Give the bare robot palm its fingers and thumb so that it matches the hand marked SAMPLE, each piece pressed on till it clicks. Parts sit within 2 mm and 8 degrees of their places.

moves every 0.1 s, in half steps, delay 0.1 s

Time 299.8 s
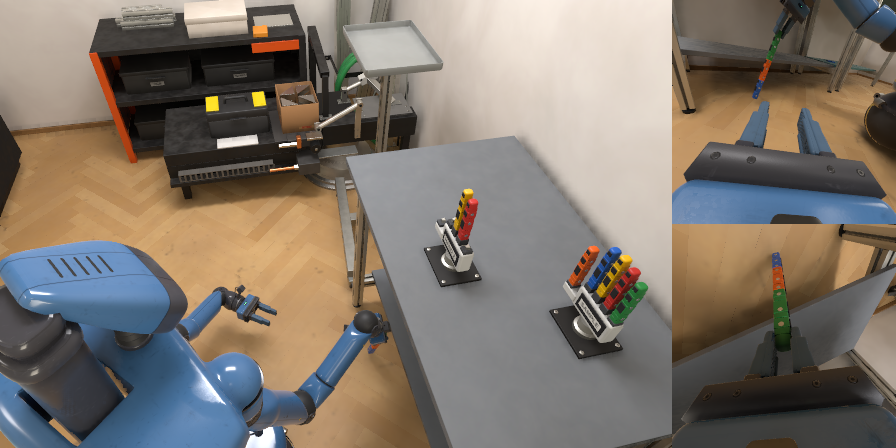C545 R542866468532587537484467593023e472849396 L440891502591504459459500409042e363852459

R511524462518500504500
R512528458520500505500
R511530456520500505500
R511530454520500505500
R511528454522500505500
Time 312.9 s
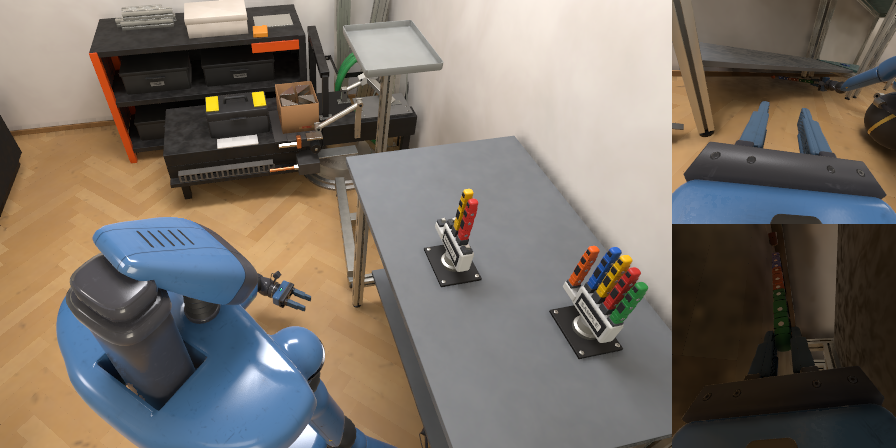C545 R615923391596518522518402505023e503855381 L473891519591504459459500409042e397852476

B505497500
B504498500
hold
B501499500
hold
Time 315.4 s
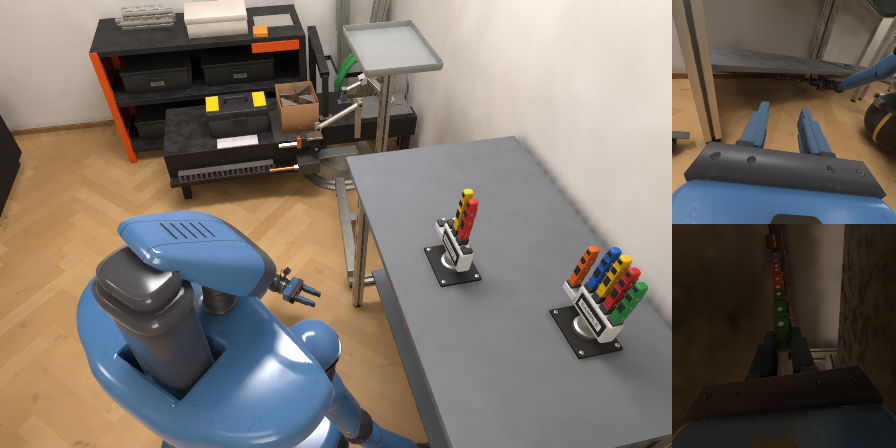C545 R627924398596519522519402505023e516854386 L482891524591504459459500409042e406852480

R504498515
R502500516499496498500
R503498518499494498500
R499498519502494499500
R496498518502494499500
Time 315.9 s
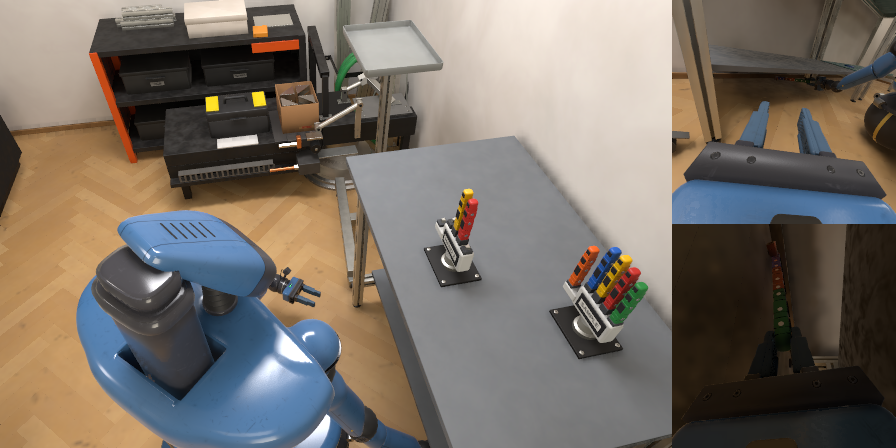C545 R627924402594520526519402506023e518853387 L482891524591504459459500409042e406852480

R496498516501494498500
R496496516501494498500
R496496518
R496498518500496500500
R496498516501494498500
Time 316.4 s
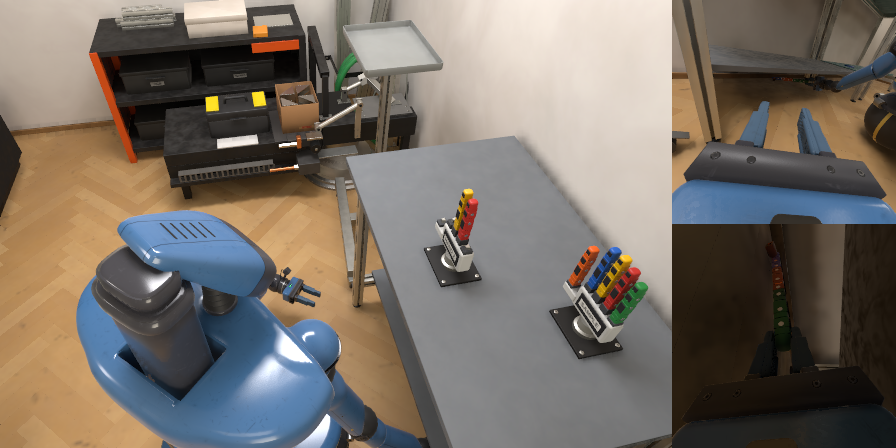C545 R626924407593520531518402507023e518853388 L482891524591504459459500409042e406852480

R496498516501494498500
R496496516502496499500
R497496511502496499500
R498498507
R499496504
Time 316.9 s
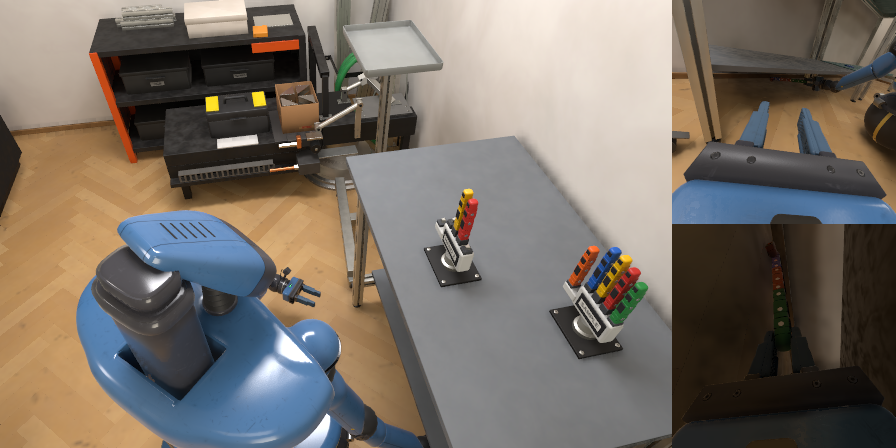C545 R626924411592519535518402507023e518853388 L482891524591504459459500409042e406852480

hold
hold
hold
R499496502499498498500
R498496507499496498500
R494498510502496499500
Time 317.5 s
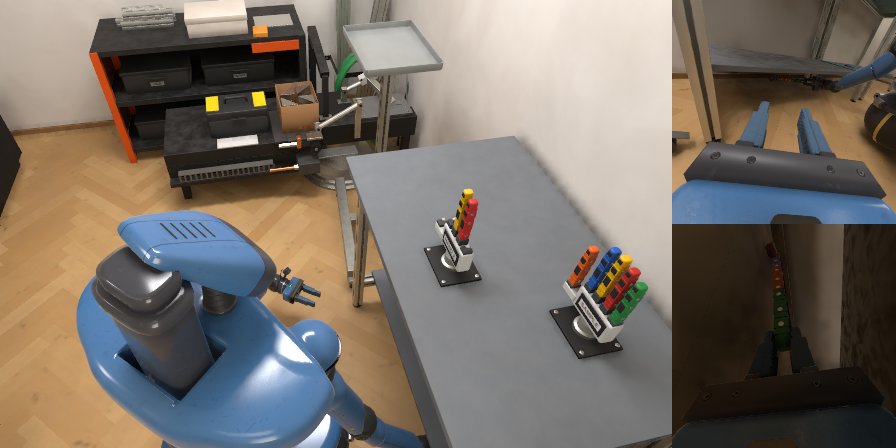C545 R625924411591519535518402508023e518853388 L482891524591504459459500409042e406852480

R493498514502494499500
R492496517501492498500
R492496517501492498500
R492496517502494499500
R492496517502492499500
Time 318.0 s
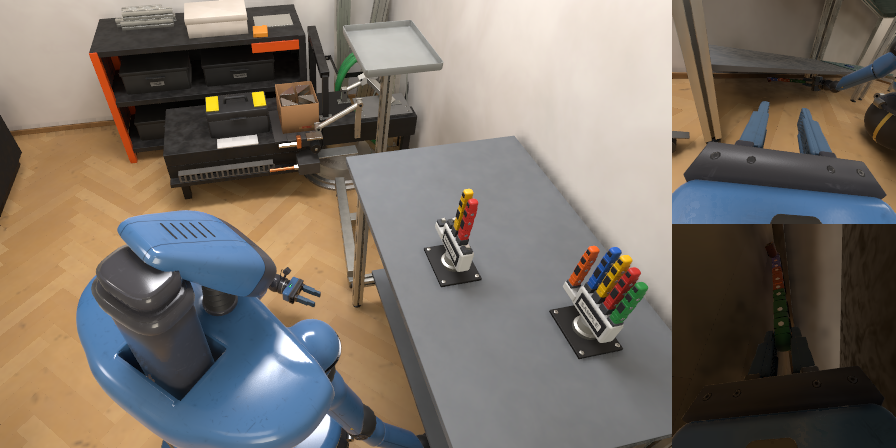C545 R623924415589519541517402509023e517854389 L482891524591504459459500409042e406852480

R491496515501492498500
R491498515501494498500
R492498517502494499500
R491498515502492499500
R491496513501492498500
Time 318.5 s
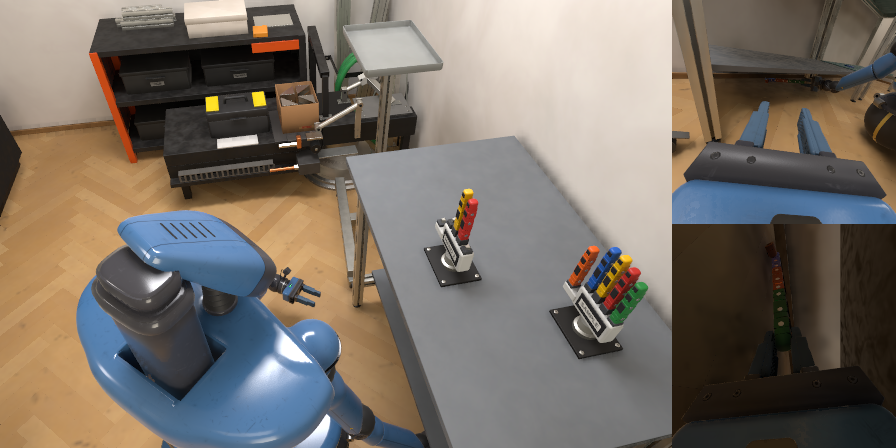C545 R621924420586519547517402510023e516854389 L482891524591504459459500409042e406852480

R491496515501492498500
R491496515502492499500
R491498515502494499500
R490498515500494500500
R489498513502492499500
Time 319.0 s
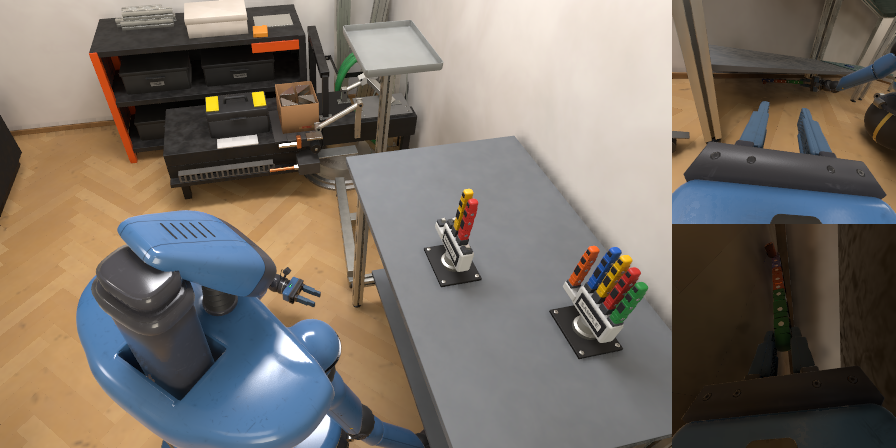C545 R619924424583519553516402511023e515854389 L482891524591504459459500409042e406852480

R489496513501492498500
R491496513501494498500
R491498513502494499500
R494496510502494499500
R496496507
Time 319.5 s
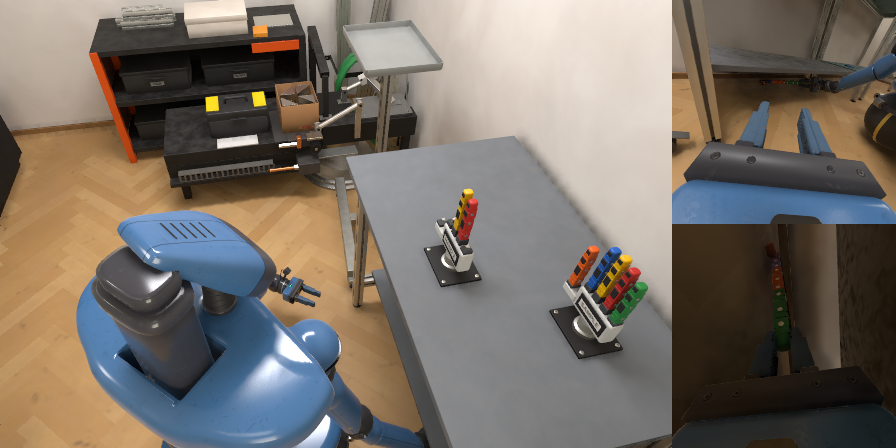C545 R616924427579519558515402512023e515854389 L482891524591504459459500409042e406852480

hold
hold
R498496501
hold
hold
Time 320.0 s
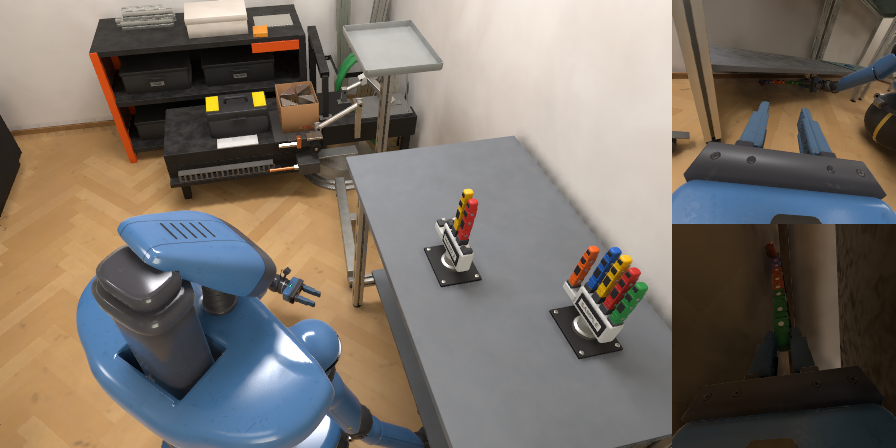C545 R616924428579519559515402512023e514854390 L482891524591504459459500409042e406852480

hold
R499498502502498499500
R497498505502496499500
R492496508501494498500
R489496513501492498500
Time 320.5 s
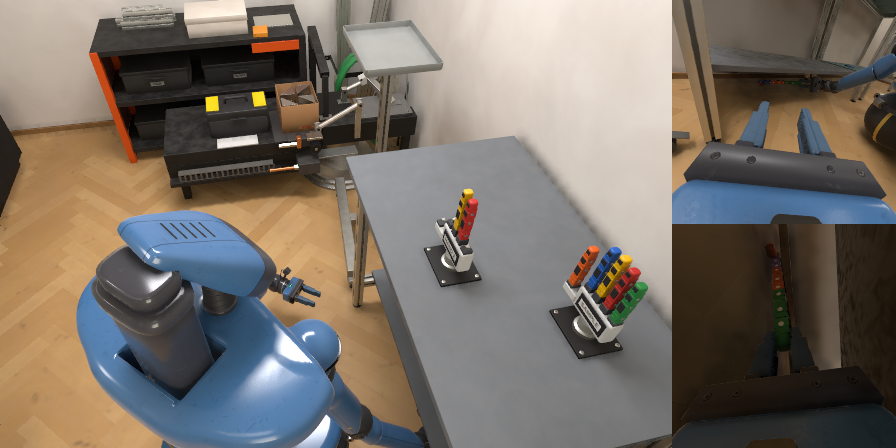C545 R615924429577519561514402512023e515854389 L482891524591504459459500409042e406852480

R485498514502490499500
R487498514502490499500
R487498514502492499500
R486496516500492500500
R483496515500490500500
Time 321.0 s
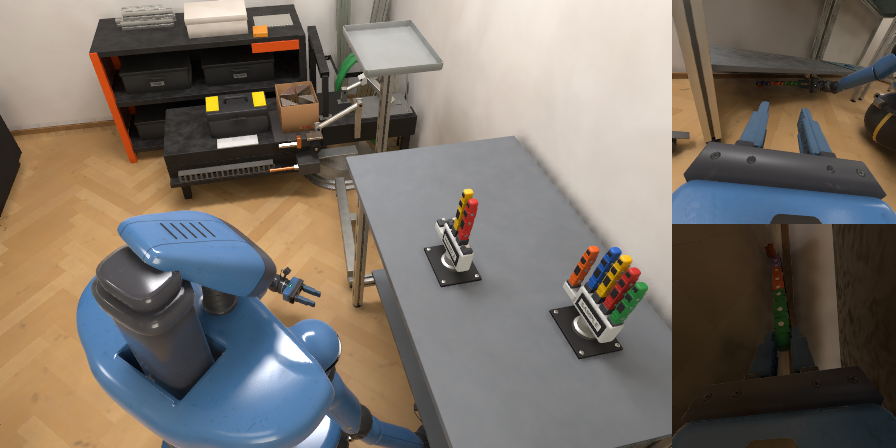C545 R611924433572519567514402514023e514855390 L482891524591504459459500409042e406852480

R485498514502490499500
R485498514504492499500
R485496512502492499500
R485496512502490499500
R485498512501490498500
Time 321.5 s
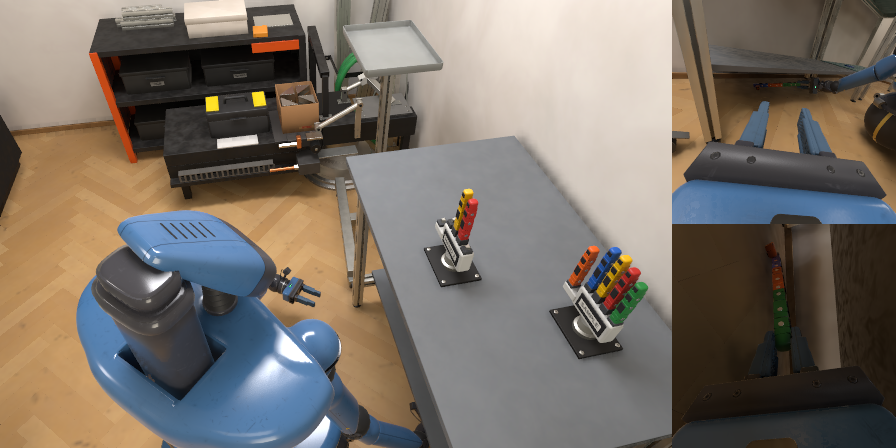C545 R607924437565519573513402515023e513855390 L482891524591504459459500409042e406852480

R485498512502492499500
R485496512502492499500
R485498512502490499500
R485498512502490499500
R485496512502492499500
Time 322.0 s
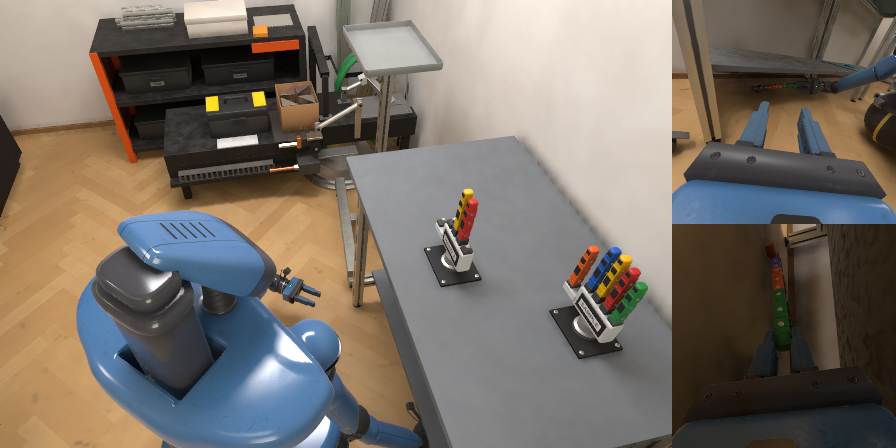C545 R603924441559519579511402516023e513855390 L482891524591504459459500409042e406852480

R482496511502492499500
R482498511502490499500
R484498510502490499500
R484496510502492499500
R482498511502492499500
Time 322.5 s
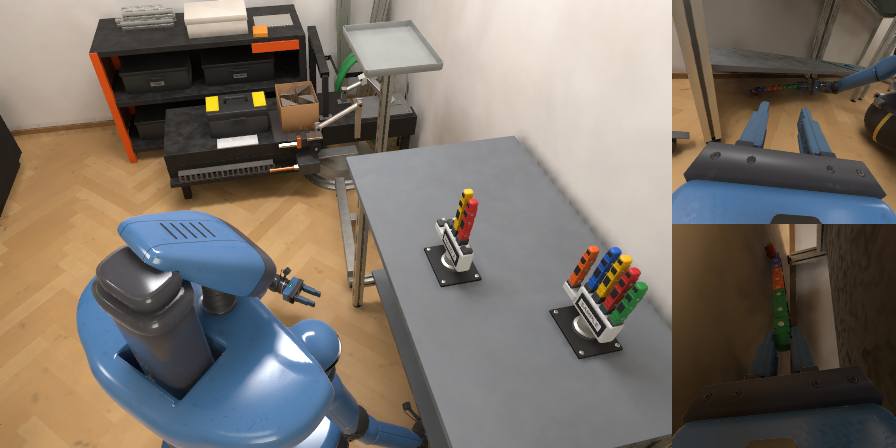C545 R598924444552519583510402517023e512855390 L482891524591504459459500409042e406852480

R482498511502490499500
R484496510502490499500
R484496508502492499500
R482498509502492499500
R482498509502490499500
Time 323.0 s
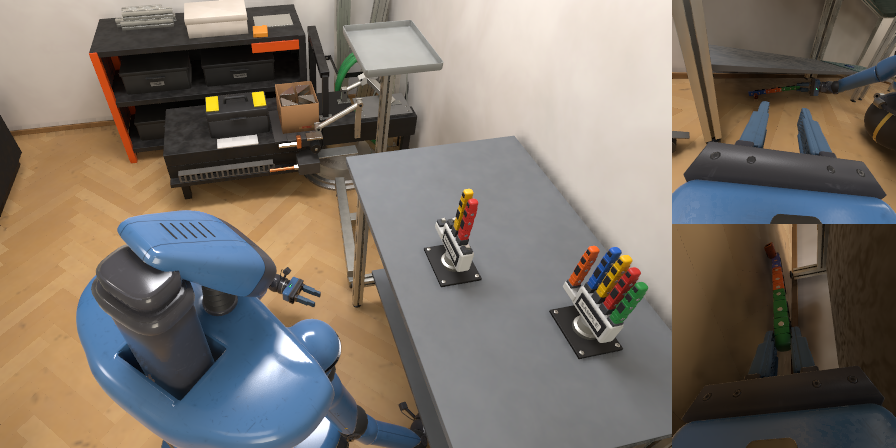C545 R593924447545519587508402517023e511856390 L482891524591504459459500409042e406852480

R482496509502490499500
R486496508502492499500
R487498505502494499500
R491498504
R494498502502498499500
